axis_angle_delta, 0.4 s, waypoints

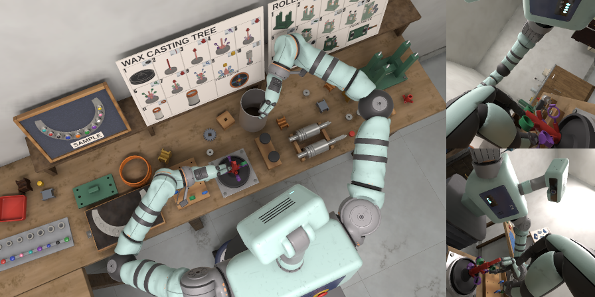R 500 -124 234, -14 48 -87, -74 52 42, 17, tips 13 19 104, 13 60 106, 5 37 62. L 407 40 99, 7 -67 -74, 19 73 -65, 18, tips 12 -18 105, 13 -60 106, 5 -37 61. Base. Camera 139 158 1337, 26 -11 -96, -40 -92 0

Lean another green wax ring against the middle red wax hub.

right position: 0.0 0.0 0.0; gripper: 1.8; thumb: 0.0 0.0 0.0; index: 0.0 0.0 0.0; middle: 0.0 0.0 0.0
left position: -0.2 1.8 1.5; rotation: 0.94 0.19 0.27 1.9; gripper: 1.8; thumb: 0.0 0.0 0.0; index: 0.0 -0.1 0.0; middle: 0.0 0.0 0.1
base: 0.0 0.0 0.0
